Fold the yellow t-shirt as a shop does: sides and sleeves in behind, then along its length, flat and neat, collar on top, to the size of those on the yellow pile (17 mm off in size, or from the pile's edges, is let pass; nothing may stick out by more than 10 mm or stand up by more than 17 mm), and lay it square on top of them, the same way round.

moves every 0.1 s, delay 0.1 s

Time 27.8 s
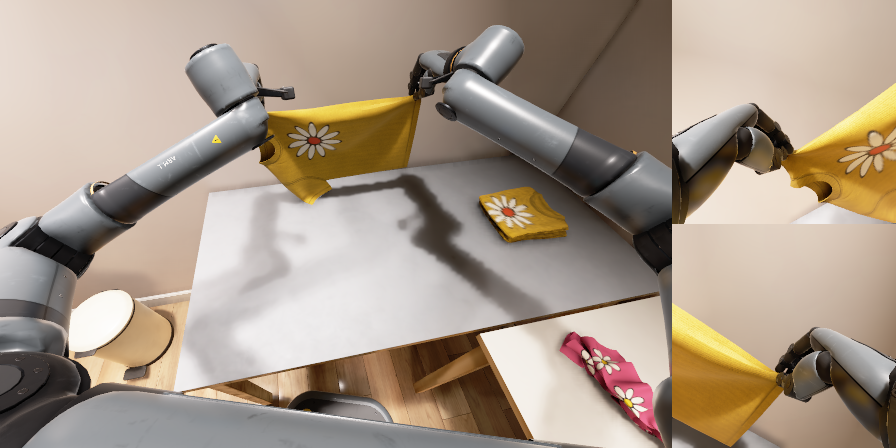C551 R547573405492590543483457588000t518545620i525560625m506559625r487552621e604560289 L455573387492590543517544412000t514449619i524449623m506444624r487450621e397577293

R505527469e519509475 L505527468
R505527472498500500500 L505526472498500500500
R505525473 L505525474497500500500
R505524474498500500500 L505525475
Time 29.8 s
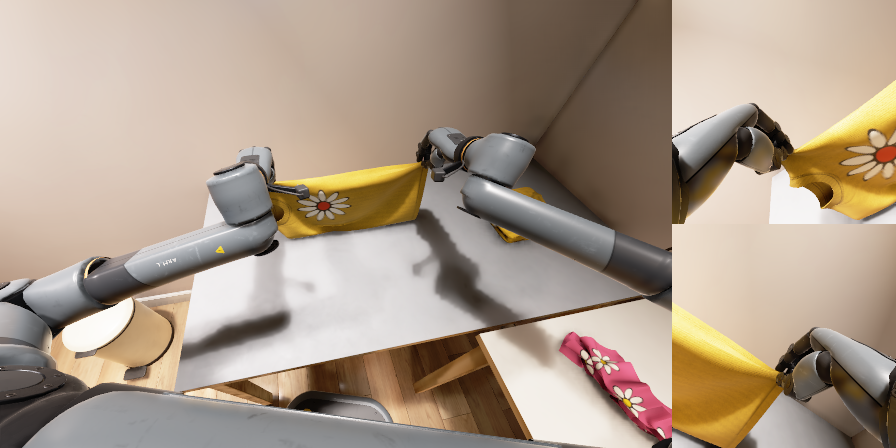C551 R553599377491591540482459590000t518545620i525560625m506559625r487552621e619570266 L461599359492591540517541410000t514449619i524449623m506444624r487450621e391588277

hold
hold
hold
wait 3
R502503493 L501503493
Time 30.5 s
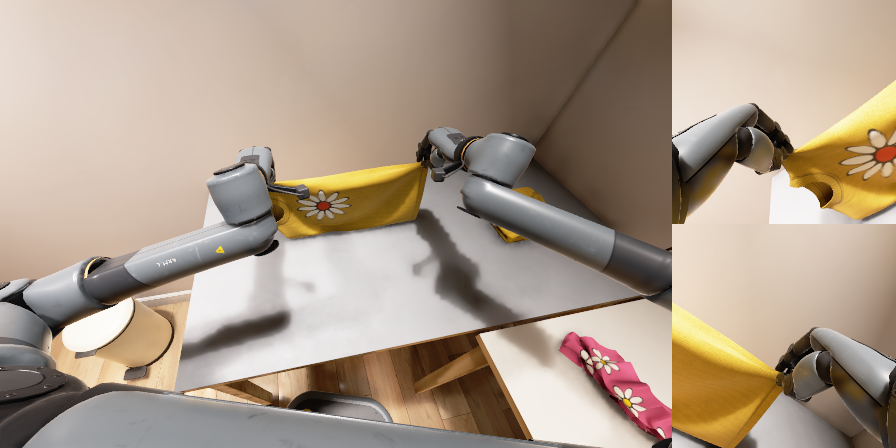C551 R553599377491591540482459590000t518545620i525560625m506559625r487552621e619570266 L461599359492591540517541410000t514449619i524449623m506444624r487450621e391588277

R503506485 L502507485
R504511479 L503511479e496502492
R504515476499500500500 L504515475499500500500e497502491
R505519475 L504519475498499500500
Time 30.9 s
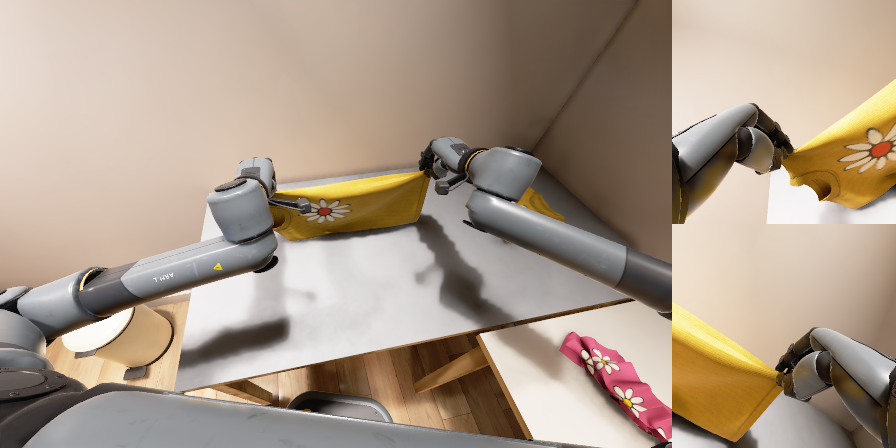C551 R554602370492591540482459590000t518545620i525560625m506559625r487552621e621570261 L462602352492591540518541411000t514449619i524449623m506444624r487450621e390588275

R505521475498500499500 L504522475
R504522475 L504523475498500500500
R504522475498500499500e505499481 L504523475
R504523476498500500500e504499482 L504524476498500500500
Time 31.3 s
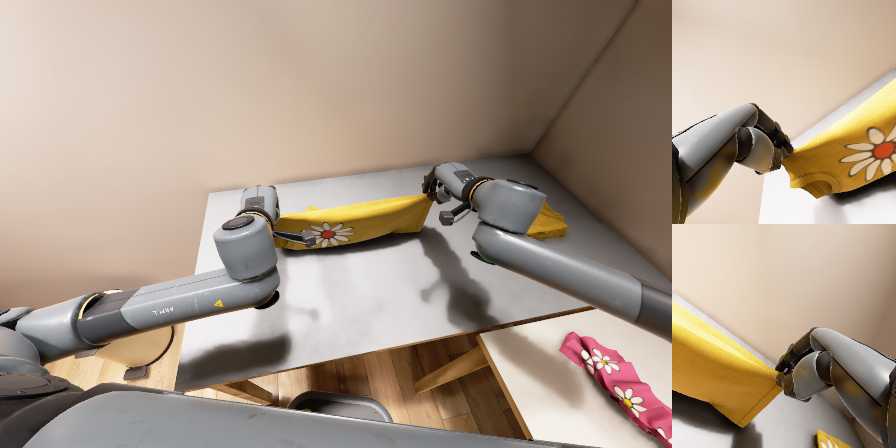C551 R556611359492592538482462591000t518545620i525560625m506559625r487552621e624571252 L464611341492592538518539410000t514449619i524449623m506444624r487450621e389591269

R505524477498500500500 L504524477498500499500
R505525478498500500500 L504524478498500500500
R504524478498500500500 L504524478498500500500
R504523478 L504524478498500500500e499505489
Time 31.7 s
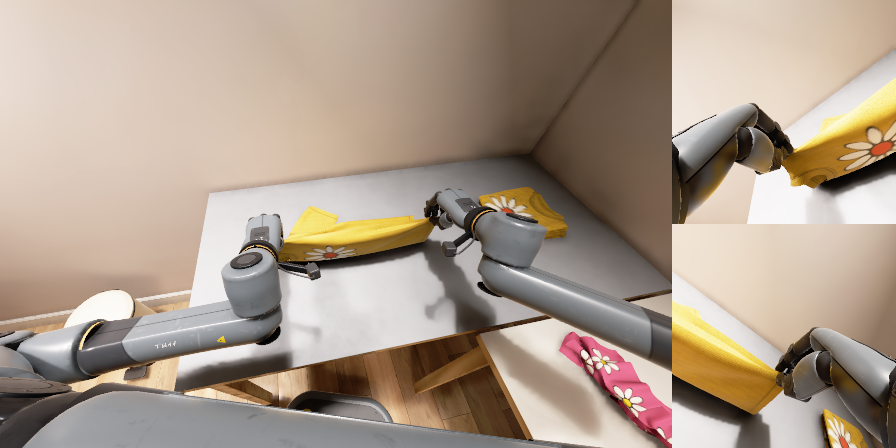C551 R558622349493593535482464592000t518545620i525560625m506559625r487552621e625572244 L466622331493593536518537409000t514449619i524449623m506444624r487450621e389595262

R504522479498500499500 L503524479498500499500
R504522479 L503523479497500500500
R504522479498500500500 L503522479497500500500
R504521479497500500500 L504521479
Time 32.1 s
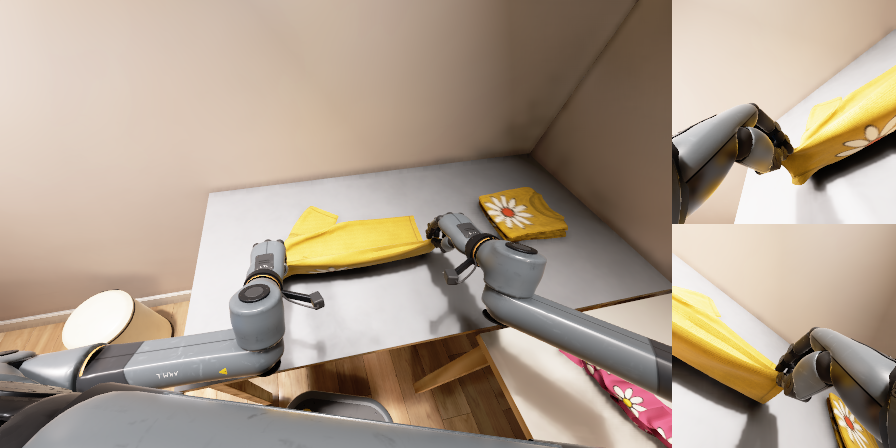C551 R560631340493594533482466592000t518545620i525560625m506559625r487552621e626574236 L468632322493594533518533408000t514449619i524449623m506444624r487450621e389597257

R504520480 L503521479498500499500
R504520480498500499500 L503521480497500499500e500503491
R504520481 L503520481
R504519482498500500500 L503519482499500500500
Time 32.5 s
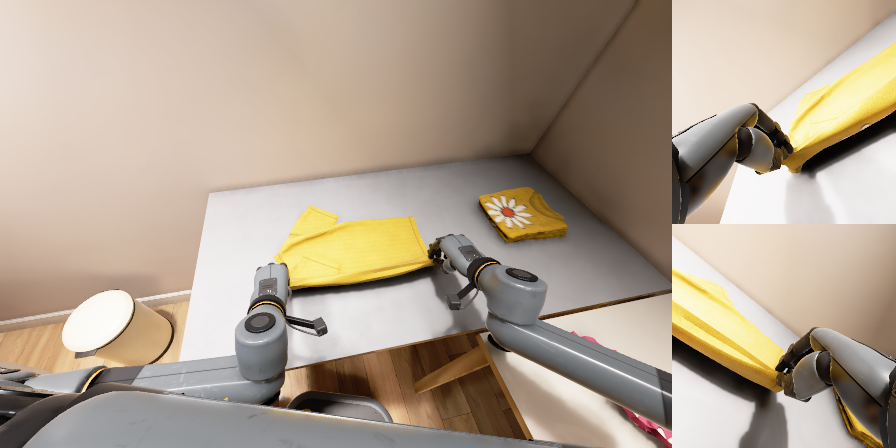C551 R562640331494595530482469593000t518545620i525560625m506559625r487552621e625575230 L469640313494595530519531407000t514449619i524449623m506444624r487450621e389599252

R504517483 L503517482499500500500
R503515483e498501487 L503516483499500500500
R502514484 L502514485
R502513486 L501513487
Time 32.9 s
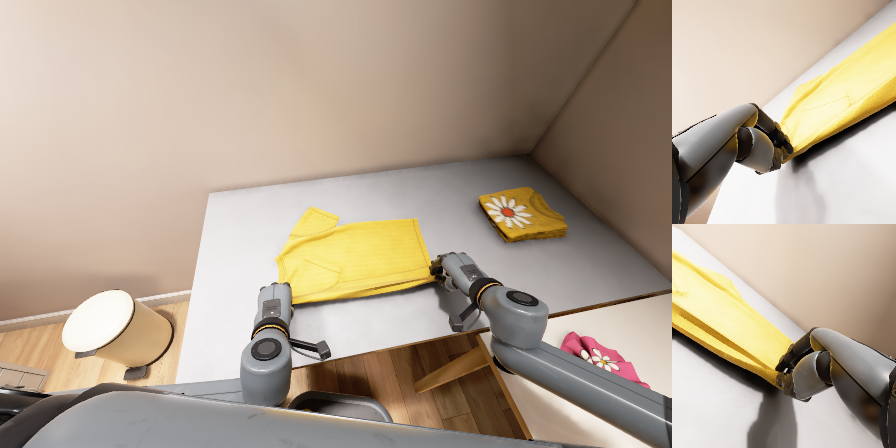C551 R563647324494596529482471594000t518545620i525560625m506559625r487552621e624577223 L471648305494596529519530406000t514449619i524449623m506444624r487450621e390601248

R503511488 L501511488
R503508489 L502509489
R502507489 L502508489
R502506491 L501505490
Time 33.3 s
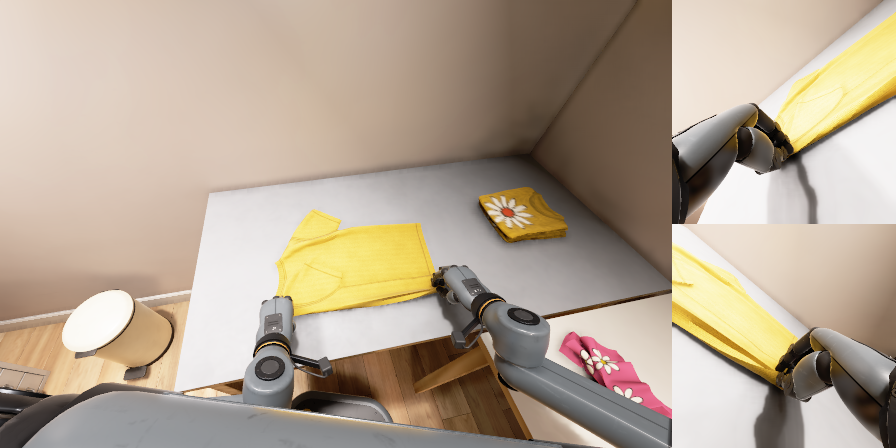C551 R564651318494596529482471594000t518545620i525560625m506559625r487552621e623578218 L471652300494596529519530406000t514449619i524449623m506444624r487450621e391602245

R501504493 L500504492e500501500
R501502495 L500502496e500500502
L500501499
Lm500511495
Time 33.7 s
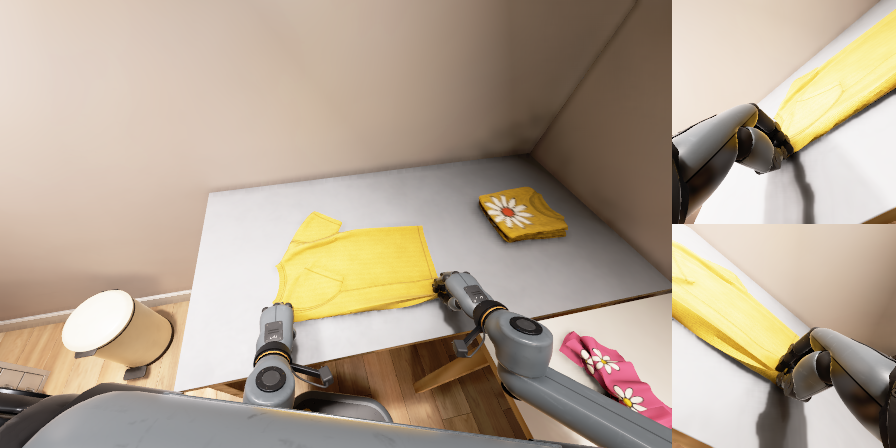C551 R565653316494596529482471594000t518545620i525560625m506559625r487552621e622578215 L472653297494596529519530406000t514449619i524449623m506445624r487450621e391602244

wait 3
Rt504526486 Lt507478487i499516492
R500499499t502517492i499483493m500491496r500503500 L500499499t506487493i499510495m500508496r500498500
R500499498t500499500i500495497m500498498r499508500 Lt503506502i500498500m500499499r499492500
R500499498t499489503i500500499m500501500 L500499499t502514505i501494502m500498500
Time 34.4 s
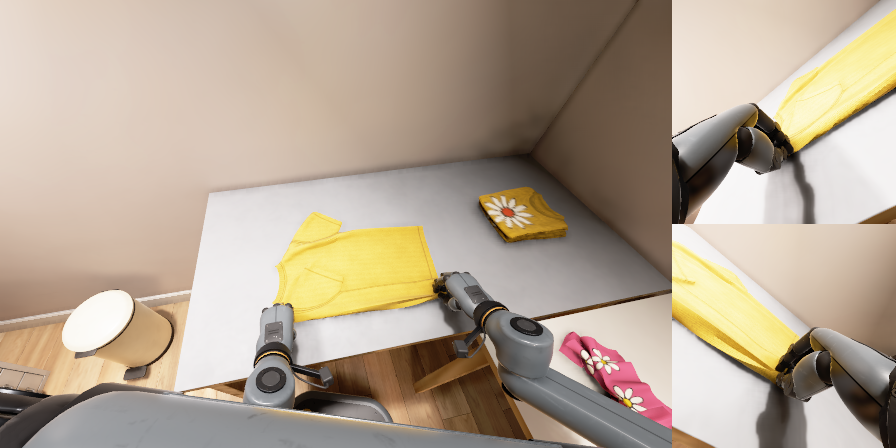C551 R565653315494596529482471594000t518545620i525560625m506559625r487553621e622578214 L472653297494596529519529406000t514449619i524448623m506444625r487449621e391602244

R500499497t499481504i501507500m500507500r499511500 L500499498t501520504i501490501m500492500r499492499
R501498496t499486503i500504501m500504500r500504500 L501498497t502514504i500495501m500498500r500497500
R501498496499500500500t500489501i501507501m500507500r499507500 L501497498499500500500t501511501i501492500m500494500r499493500
R500497497498500499500t500499500i500501500m500501500r500502500 L501497498498500500500t501503500i500498500m500498500r500496500
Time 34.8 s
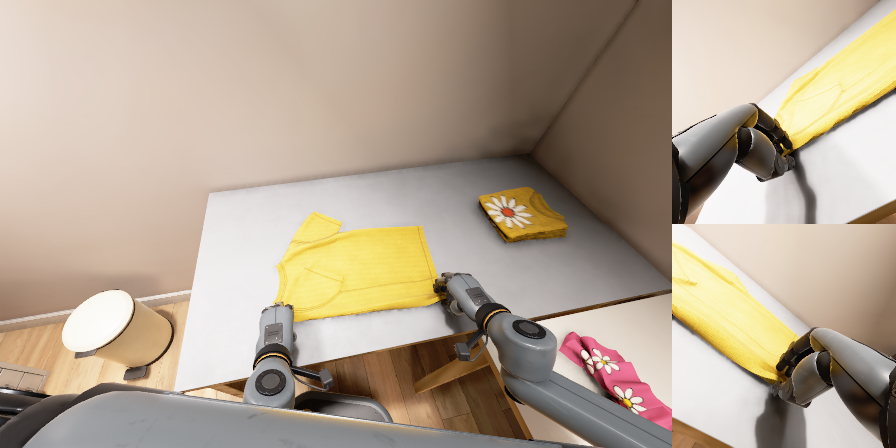C551 R565652314494596528482471594019t517529624i525564625m506564624r486563621e622577213 L472653296494596529519529406010t516466623i525440625m506439624r486441621e391602244

R500495499497500499500t500495499i501506500m500506500r499507500 L500496499497500499500t500508500i501493500m500493500r499492500
R500494500497500499500t500500499i500501500m500501500r500502500 L500494501497500499500t500502500i500498500m500498500r500498500
R500492501496500500500t500494500i501506500m500506500r499506500 L500492501496500499500t500507500i501493500m500493500r499493500
R500490501496500499500t500498500i500502500m500502500r500502500 L500490501496500499500t500503500i500498500m500498500r500498500
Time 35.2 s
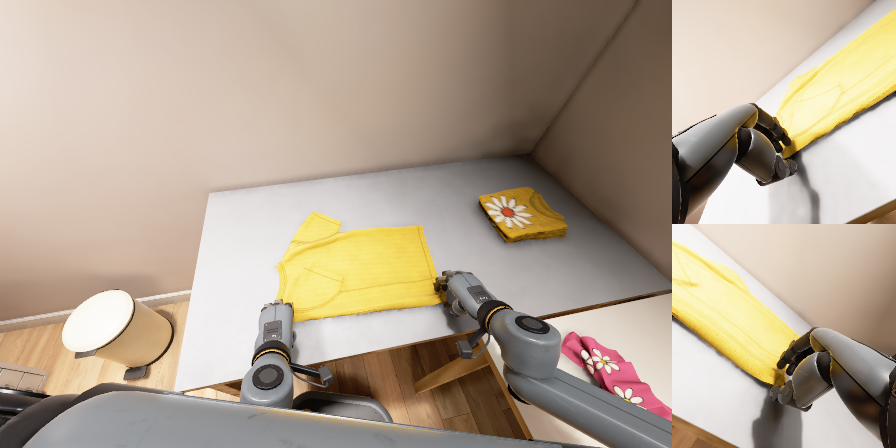C551 R565650313495597524482475595026t517526623i525568625m506568624r485569621e624573216 L472651296495597525519525405021t516472623i525434624m506434624r486434621e391602244

R499489503495500499500t500493500i501507500m500507500r499507500 L499489503495500500500t500508500i501493500m500493500r499493500
R499488506495500499500t500498500i500502500m500501500r500501500 L499487507495500500500t500503500i500498500m500498500r500498500
R498485512495500499500t500495500i501505500m500505500r500505500 L498484511495500499500t500507500i501493500m500493500r499493500
R497484516495500499500t500498500i500502500m500502500r500501500 L498482514495500498500t500502500i500498500m500498500r500498500e499499504
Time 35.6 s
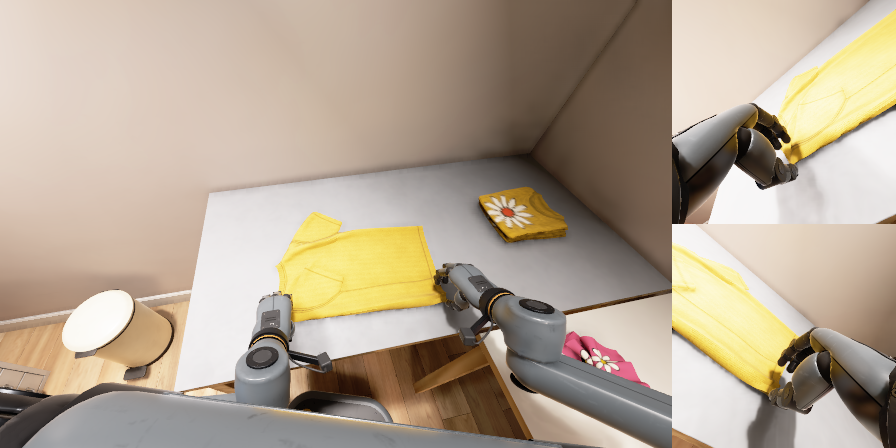C551 R565645315496598517481482597036t517520623i526573625m506573625r485574621e627566222 L472646298496598517519518403033t516478623i526429624m506429624r485428621e390601245

R496482519494500499500t500497500i500503500m500504500r500503500 L500480516495501498500t500505500i500495500m500495500r500495500e518519466
R496482520494500499500t500498500m500502500r500502500 L500481516495501499500e544537430
R498487512 L496488510e540527444
Le517508478
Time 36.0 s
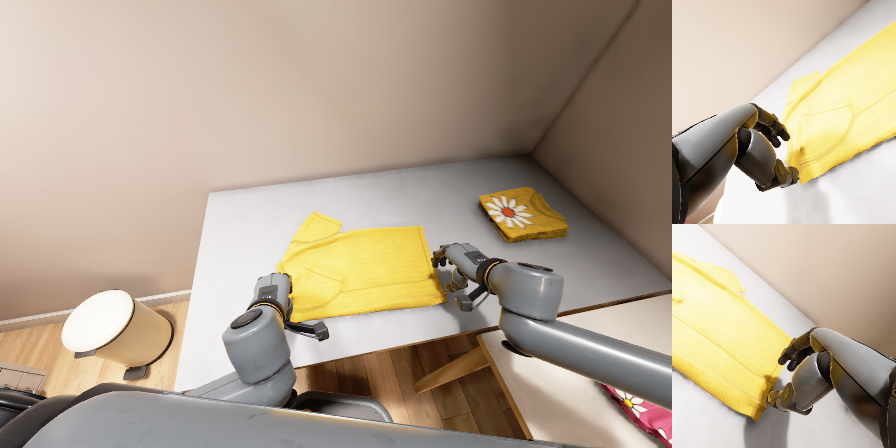C551 R563638323498600510481490598042t516518623i526576625m506577625r485577621e628562232 L471638304499600509519509402042t516483623i526424625m506424625r485423621e399609231

hold
R499500501 L499501501500499500500
hold
R500500500
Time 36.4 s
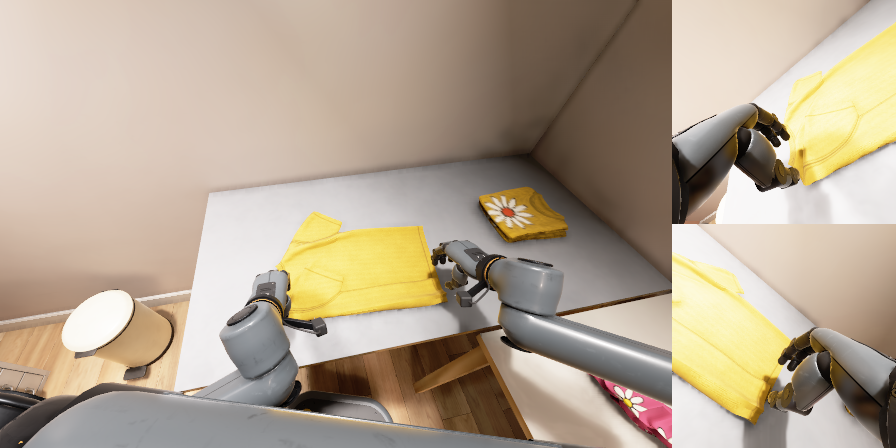C551 R563637323498600509481490598043t516517623i526576625m506577625r485577621e628562233 L470637305498600510520510402043t516483623i526423625m506423625r485423621e403611226

R497500500500499500500 L500500500500501500500e501500496
R480500501498494499500 L498500500500503500500e509501481
R464500502497490498500 L497500500e511501480
R471500502498492499500 Le505501490
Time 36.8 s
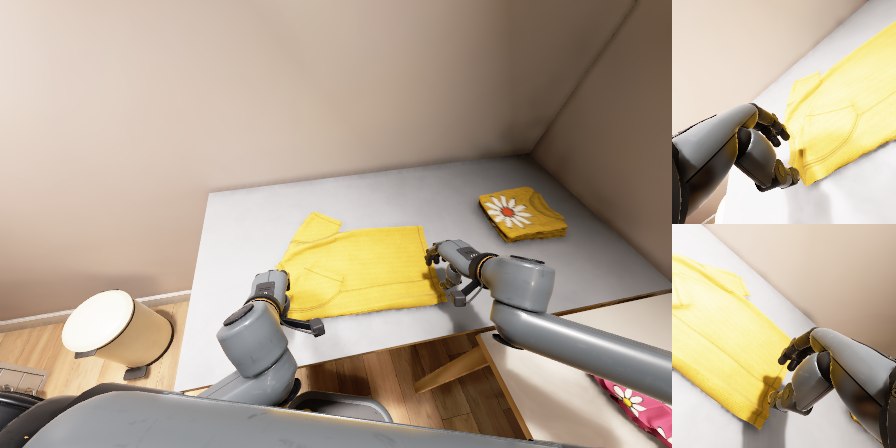C551 R557637323498600508475492597043t516517623i526576625m506577625r485577621e628564235 L470638305498600509517510402043t516483623i526423625m506423625r485423621e405611223

R489500501
hold
hold
hold
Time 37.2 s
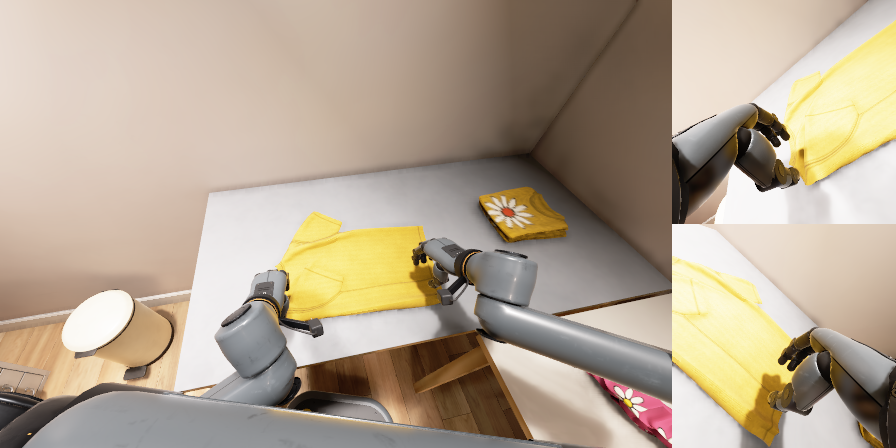C551 R553637324498600506471493595043t517517623i526576625m506577625r485577621e627569239 L469637305498600510517510402043t516483623i526423625m506423625r485423621e406612220

hold
R481500502498495499500 L498503508496500499500
R462501503496490498500e491521529 L496506514492501498500
R455501504496488498500e487523535 L495507516491501498500
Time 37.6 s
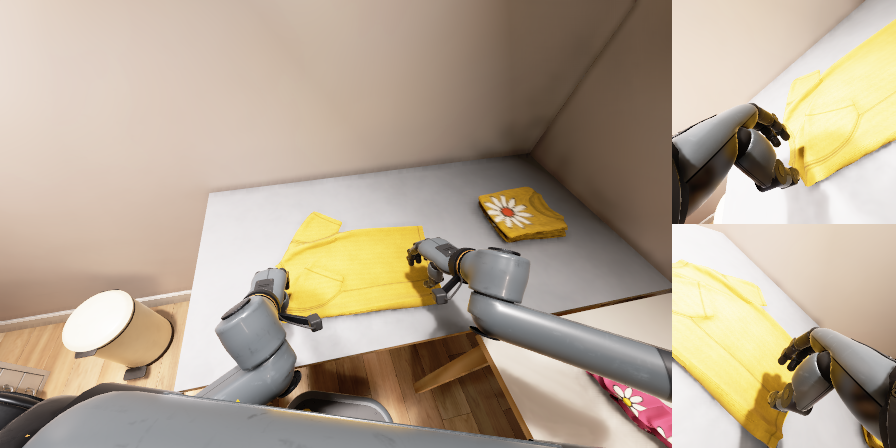C551 R547637324499600505466495594043t517517623i526576625m506577625r485577621e626571242 L469638307499600506517506402043t516483623i526423625m506423625r485423621e407612222

R456501504496488498500 L495506514492501499500
R458501503497489499500 L495505510494502499500
R460501502497489499500 L495505506496503499500
R463502501497490499500 L494506503498505500500
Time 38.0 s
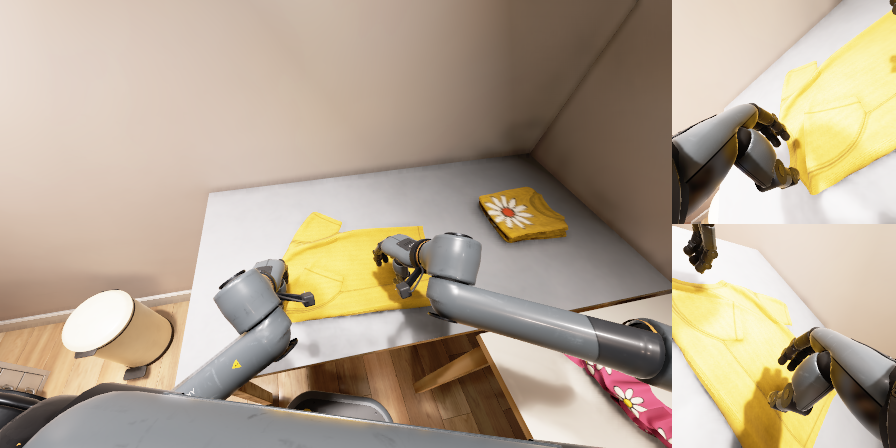C551 R529638325501600499450501587043t517517623i526576625m506577625r485577621e619581256 L467641312501600495515495401043t516483623i526423625m506423625r485423621e409615227

R464502502497491499500 L492506501499507500500
R466503503498491499500 L491506499499511500500
R468503502498491499500 L490504498499515500500
R470503501498492499500e480505524 L490504498500518500500
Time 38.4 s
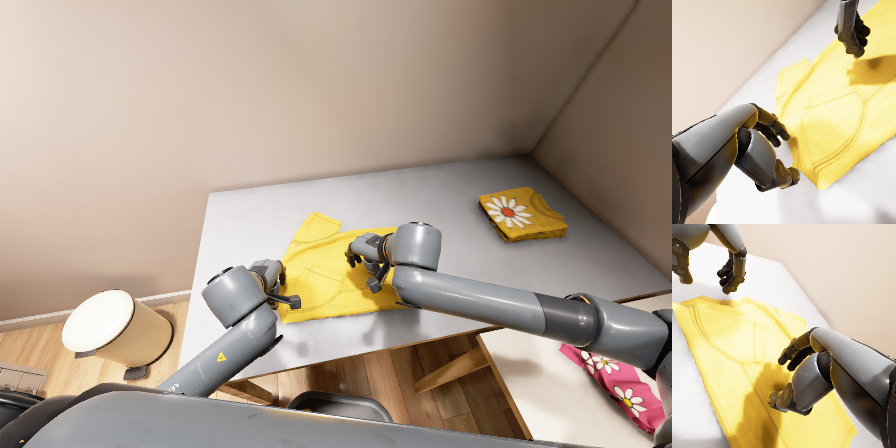C551 R514640326504600496438506579043t517517623i526576625m506577625r485577621e610587268 L464644312500600492501492400043t516483623i526423625m506423625r485423621e404612227

R472503501498493499500 L490504498500519500500e481482492
R474504501499494499500 L491505499500517500500e491489489
R476505502499494499500 L493505499500515499500e496493490
R478506501499494499500 L495505498500513499500e493492494
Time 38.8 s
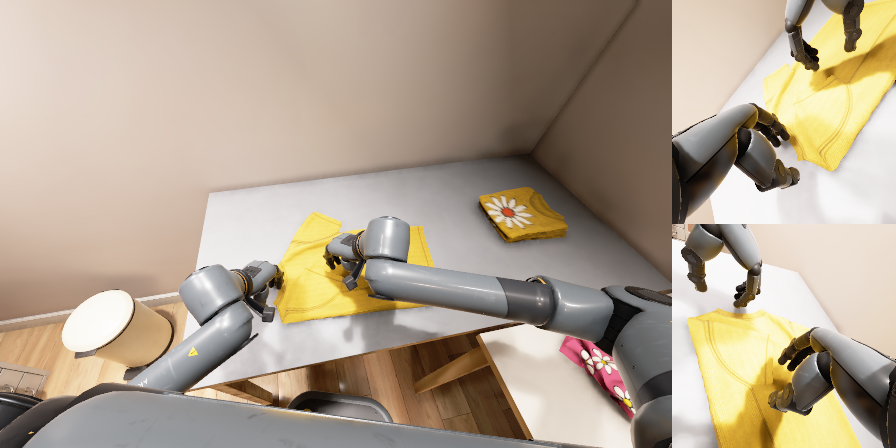C551 R502641326507600494431509572043t517517623i526576625m506577625r485577621e601589277 L460646311498600492475492404043t516483623i526423625m506423625r485423621e397605223

R478506501499494499500 L496504497500511500500
R479508501499495499500 L497505496500510500500
R481509501499496500500 L497505496500509500500
R484509501500496500500 L498505495500508500500
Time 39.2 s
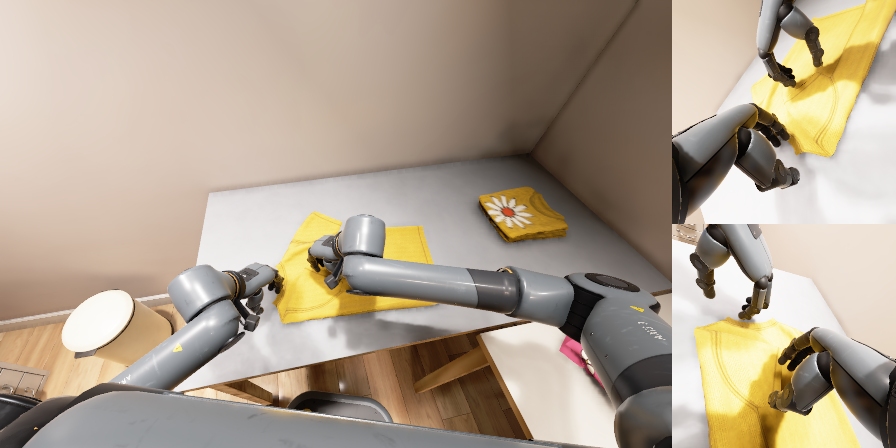C551 R493645326509599492425512566043t517517623i526576625m506577625r485577621e593591283 L458648310497600493459492409043t516483623i526423625m506423625r485423621e393601222

R486509501500496500500 L500504494500506500500
R492506500 L500503496500504500500
L500501499
R500500500
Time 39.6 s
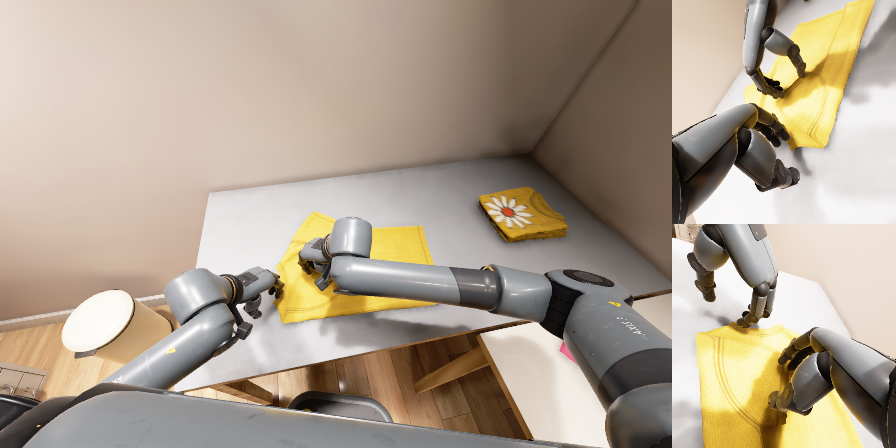C551 R488647327509599492423512562043t517517623i526576625m506577625r485577621e588592286 L457650308496600493451492413043t516483623i526423625m506423625r485423621e391598222

hold
R500500500 L500501500
R500504500 L500505500
R500509500 L500509500
R500510500 L501509500
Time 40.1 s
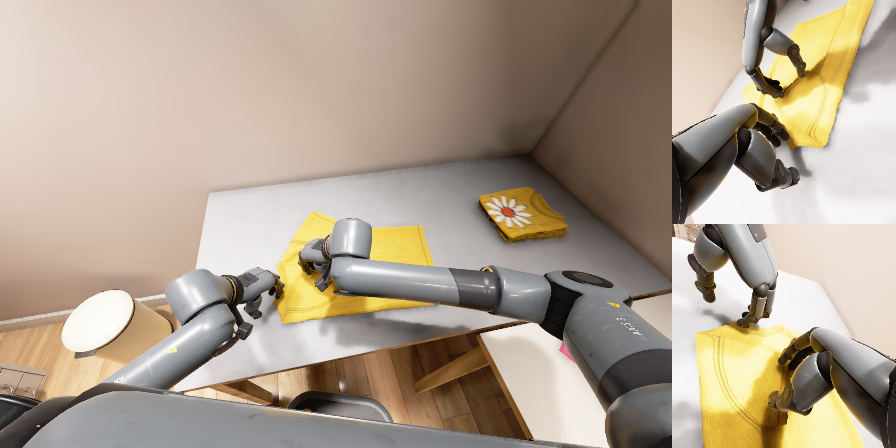C551 R488649327509599492423512562043t517517623i526576625m506577625r485577621e588593286 L457651308496600493451492413043t516483623i526423625m506423625r485423621e391598222

R500508500 L501508500
R500506500 L500507500
R501504500 L499505500
hold
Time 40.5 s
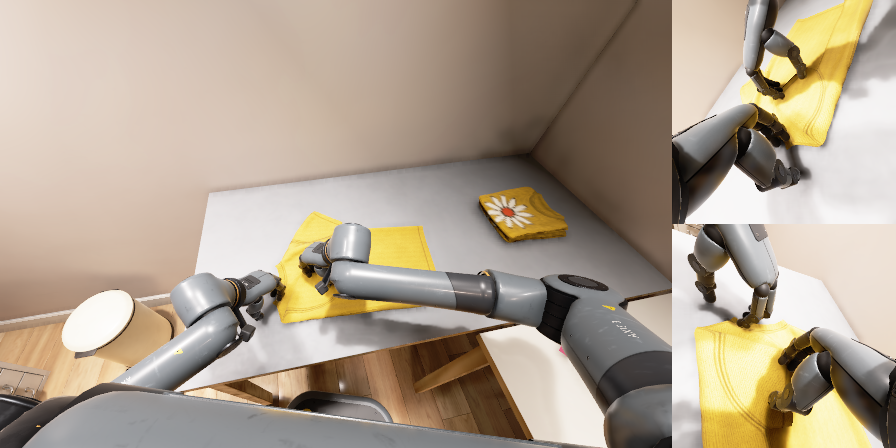C551 R488652327509599492423512562043t517517623i526576625m506577625r485577621e587594285 L458654308497600493451493413043t516483623i526424624m506423625r485423621e391599222

R500501500 L499504499
hold
Li500498501
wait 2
R500501501 Li500497501
R501501502i500501500
R502501504
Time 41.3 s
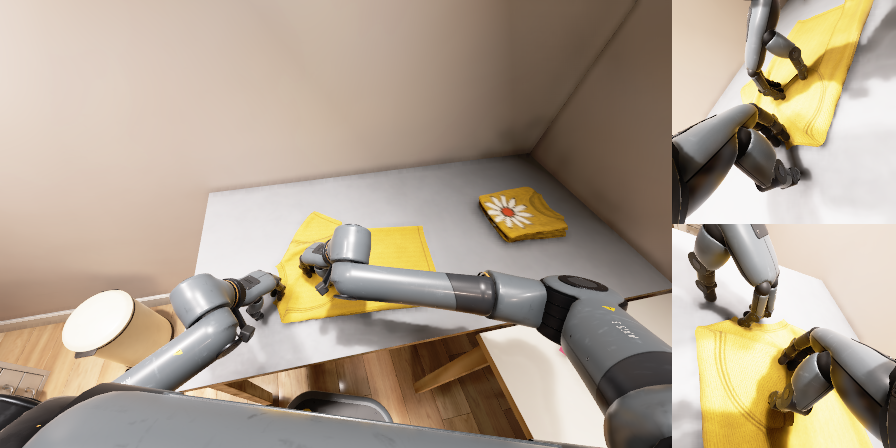C551 R488652327509599493423512562043t517517623i526576625m506577625r485577621e587594285 L458654309497600494451493413043t516483623i526424625m506423625r485423621e391599221

R503501505
R504501506 Li500496500
R504500506
R504500506
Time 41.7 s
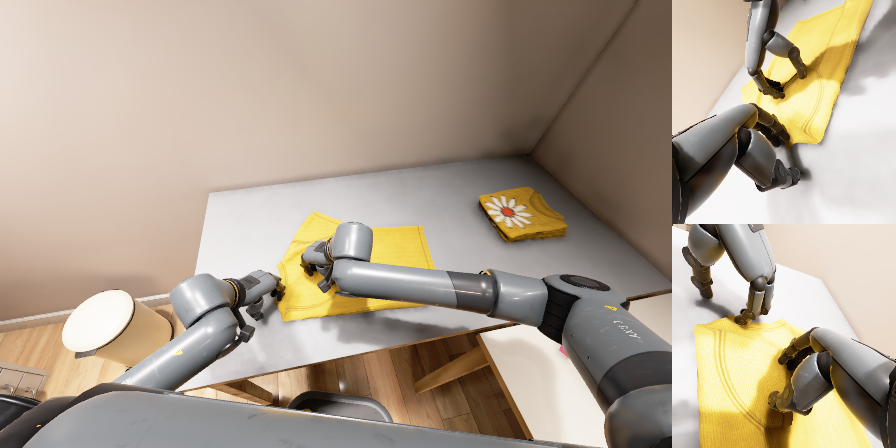C551 R489652328509599493423512562043t516517623i526577625m506577625r485577621e588594285 L458654309497600494451493413043t516483623i526424625m506423625r485423621e391599221

R504501506
R503501505i500500499
Li500496501
R501500502
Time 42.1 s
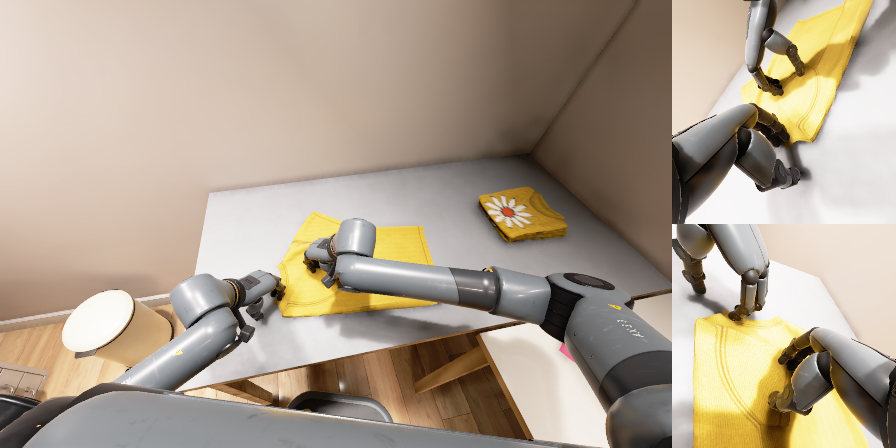C551 R490652331509599493423512562043t516517623i526577625m506577625r485577621e588593285 L458654309497600494451493413043t516483623i526424624m506423625r485423621e391599221

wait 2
Ri500500501
Li500495500
R500501502
R501501503
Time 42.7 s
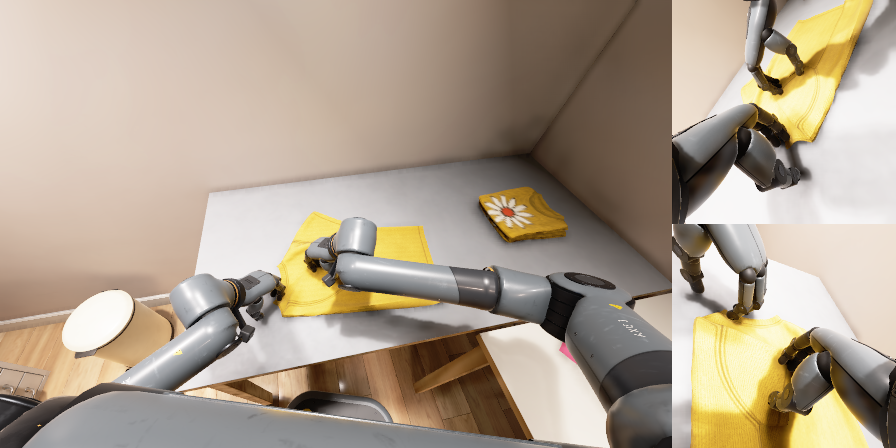C551 R491652331509599493423512562043t516517623i526577625m506577625r485577621e588593285 L458654309497600494451493413044t516483623i526424625m506423625r485423621e391598221

R501500504
hold
R501501502 Li500496501
hold
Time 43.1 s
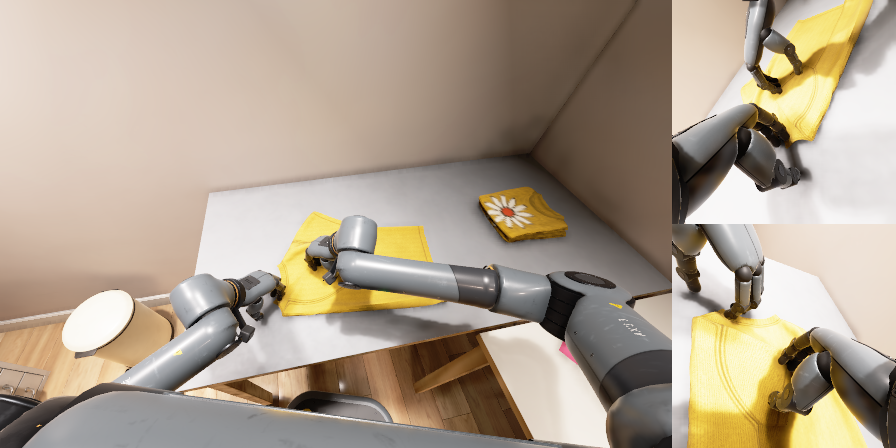C551 R491652332509599493423512562043t516517623i526577625m506577625r485577621e588593285 L458654309497600494451493413044t516483623i526423624m506423625r485423621e391598221

R500501501
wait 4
R500501501
hold
hold
R501497501
R501493501
R501491501
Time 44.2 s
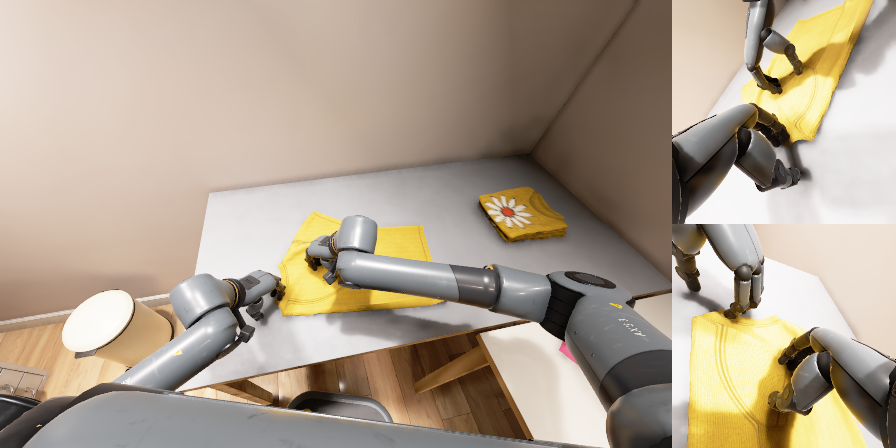C551 R491652332509599493423512562043t516517623i526577625m506577624r485577621e589593286 L458654309497600494451493413044t516483623i526423625m506423625r485423621e391598221

R502492501 L499504500
R505492503500501500500 L499500501
R509491505501502500500 L499496501
R515491507501504501500 L499490503
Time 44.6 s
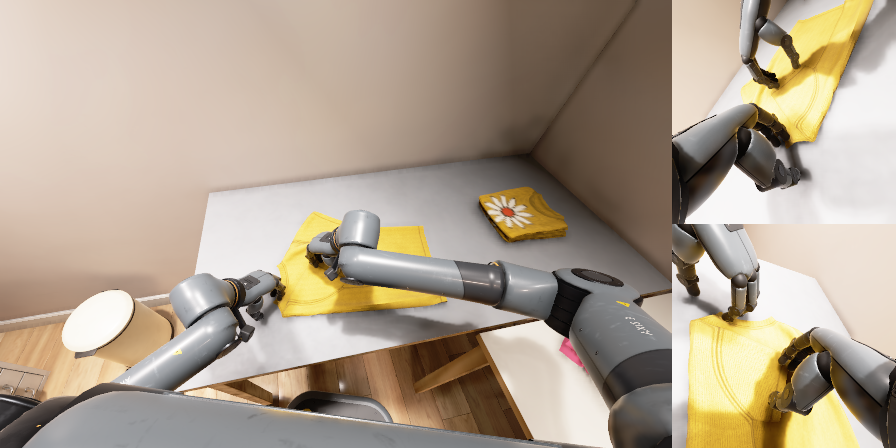C551 R492648333509599493423512563043t516517623i526577625m506577625r485577621e590591286 L458653309497600494451493413044t516483623i526422625m506423625r485423621e391598221

R521491509502507502500e516492493 L499486505i500501500
R527491512502508502500e519492490 L500486509500499500500i500503499
R532492514503509502500i500499500m500499500r500499500e520494487 L501487514501497500500i500504499
R534493515503511502500 L503488522501495499500
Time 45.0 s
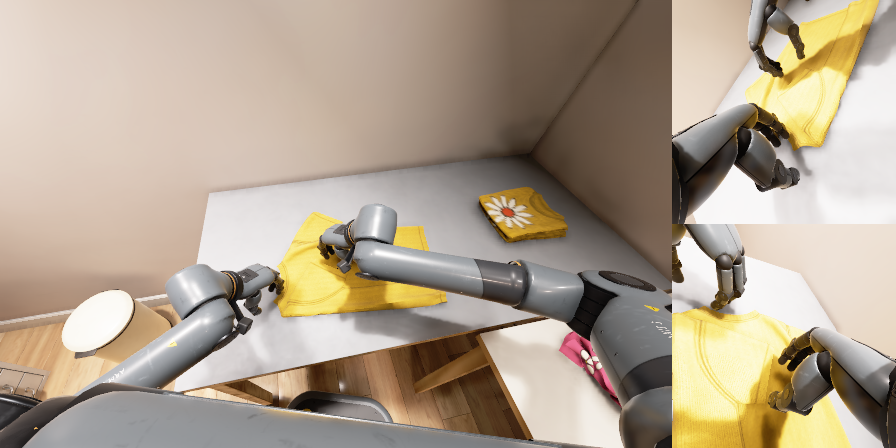C551 R501644337506600495429508570043t516517623i526577625m506577625r485577621e596588283 L457649311497600493452492413045t516484623i526421625m506423625r485423621e390598224

R536493517503511502500 L504488528502493499500i500501500
R536494517502511502500 L505489533503492499500
R536495517502512502500t500501500 L506490536503491499500
R535496516502511502500 L507491539503490499500
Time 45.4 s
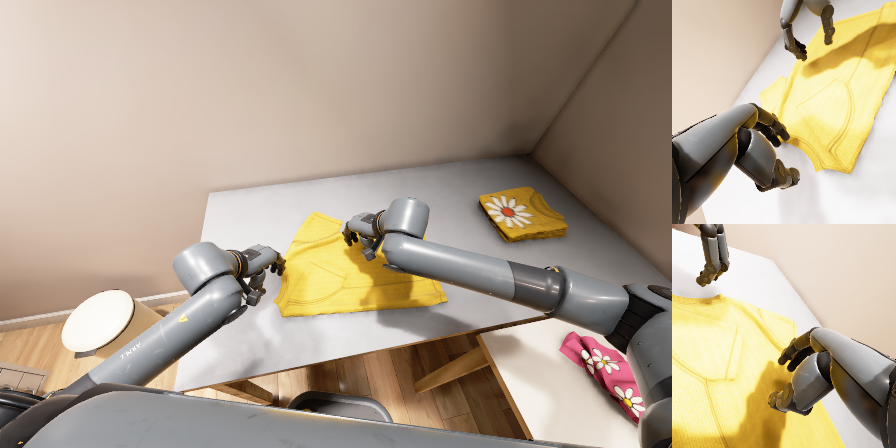C551 R516641344502600498441503580042t516517623i526576625m506576625r485576621e605586276 L459644322498600496460495408044t516484623i526423624m506423625r485423621e393604233

R534498515502511501500 L507492540503489499500
R532500515501511500500 L508494538502490500500
R532501516500511500500i500499500r500499500 L509496536501491500500
R534503517500512500500 L511498535501491500500
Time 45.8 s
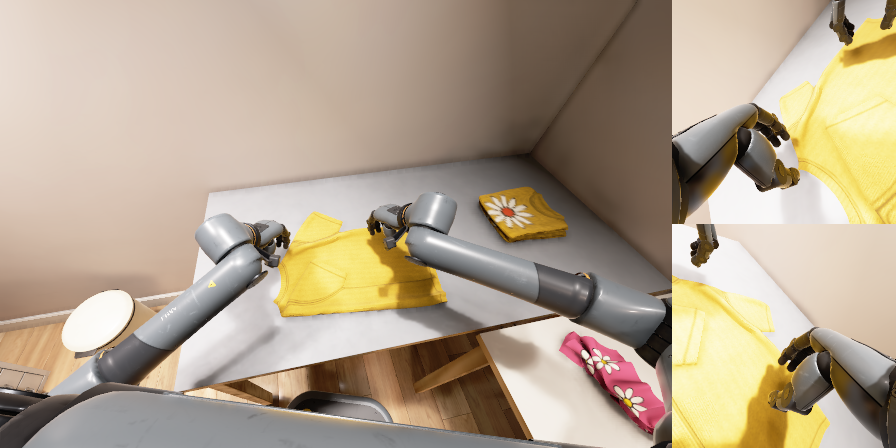C551 R530640351500600500455500589042t517518623i526576625m506576625r485576621e610584270 L462641339500600499475499403044t516484623i526423625m506423625r485423621e401611247

R536504517500513500500e506495494 L513500534501491500500
R535505516500513500500t500501500m500499500 L517502535501491500500
R534505517500512500500 L519503537501491500500r500501500
R531506515500511500500 L520504537500491500500t501499500i500501500m500501500
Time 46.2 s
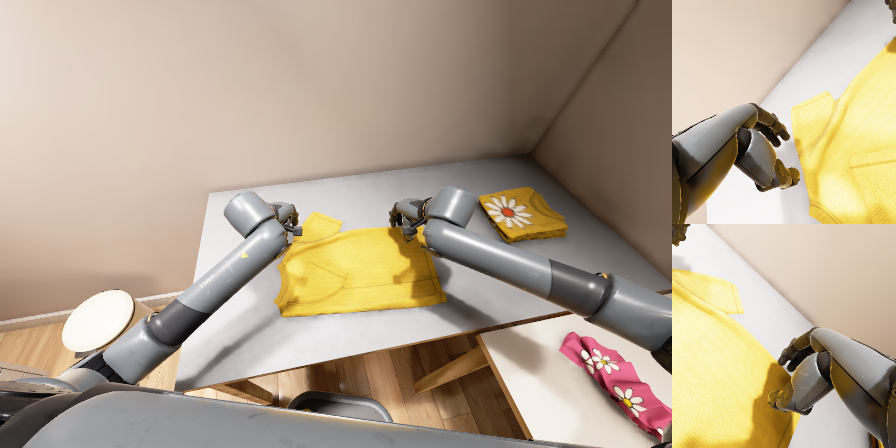C551 R545642358500600500473500596041t517518623i526575625m506576624r485575621e613583268 L467641355500600499488499401044t516484623i526423625m506423625r485423621e411614262

R528506514500510500500i500499500 L520505536500491500500
R522506511500509499500 L519505532501492500500
R515505507501506499500 L517505528501493500500
R509505504501504500500 L513506521501495500500
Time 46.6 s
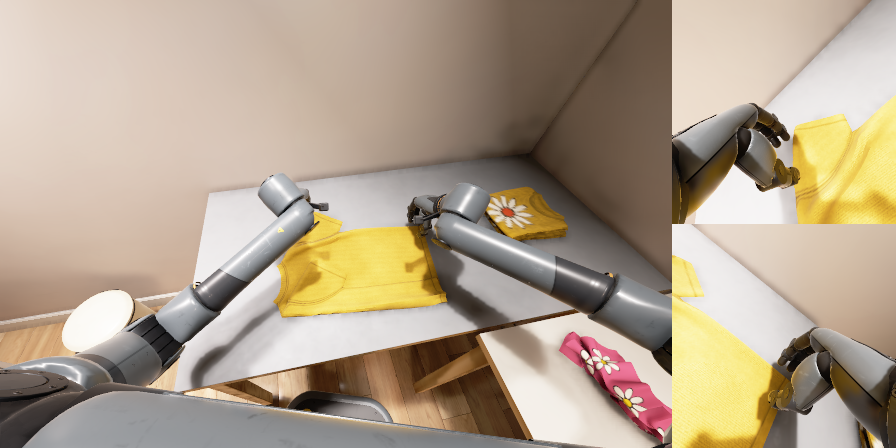C551 R557645364500600499488501599040t517518623i526574625m506575624r485575621e613583267 L476643370500600499501499400042t517483623i526424625m506424625r485424621e423614276

R506506502501503500500 L509507515501497500500
R503505501i500501500 L505508510
R503505501501501500500 L503508506501499499500
R502506501501501500500 L501509503502500500500
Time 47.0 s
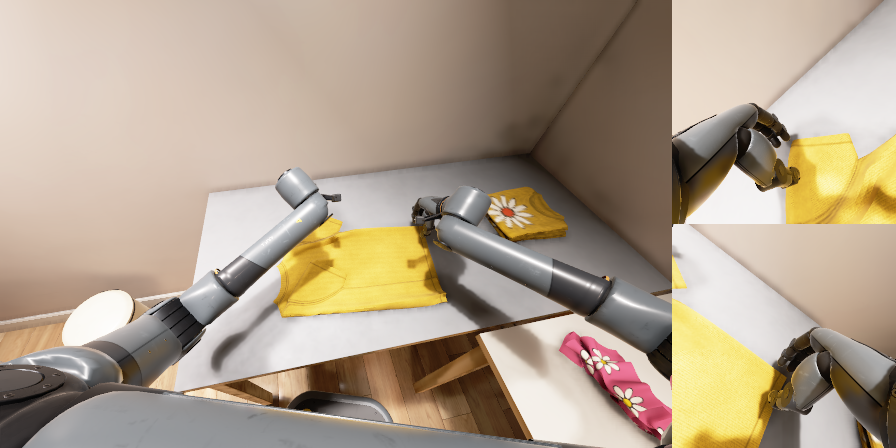C551 R560647366500600500492500600040t517518623i526574625m506575624r485575621e612585266 L480646377500600500506500400042t517483623i526424625m506424625r485424621e429613281

R501506500501501500500 L501510502502500500500
hold
L500502500
R500500500
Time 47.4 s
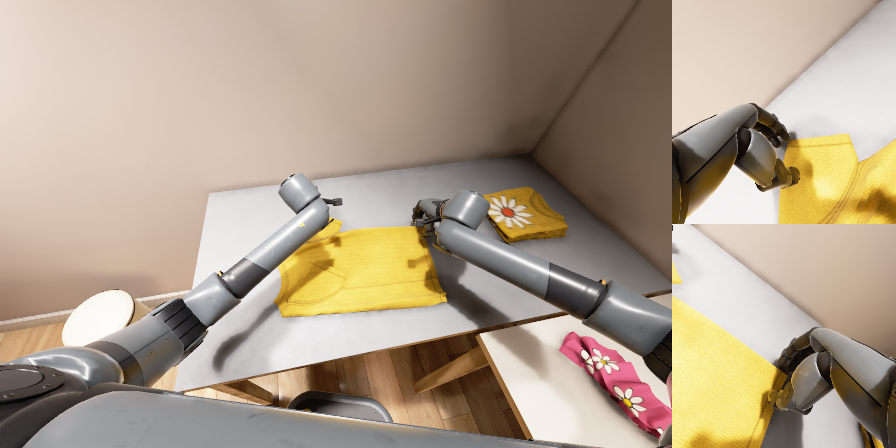C551 R561649366500600502493498600040t517518623i526575625m506575624r485575621e612586266 L481649379500600501507501400042t517483623i526424625m506424625r485424621e430614281

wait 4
R500499499
hold
hold
hold
R500505499 L502506498
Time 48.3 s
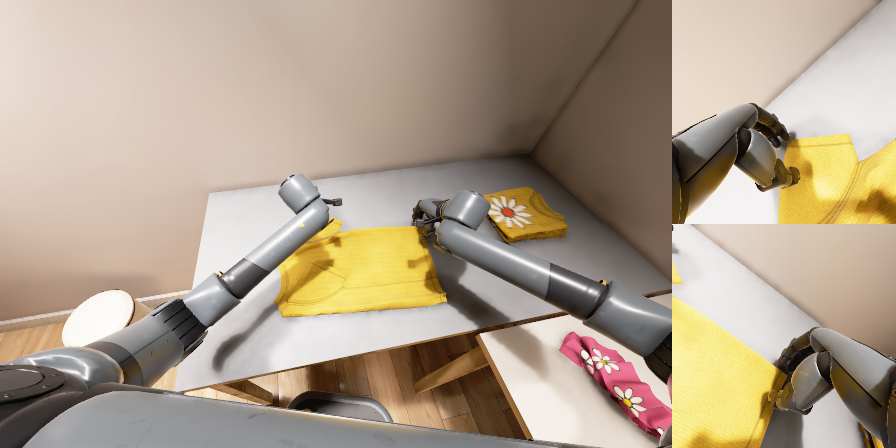C551 R561649366500600502493498600040t517518623i526575625m506575624r485575621e612586266 L481649379500600502507502400042t517483623i526424625m506424625r485424621e430614281

R501510498 L504512496
R501512498 L503513496
R501509499 L501509499
R500507500 L500507500
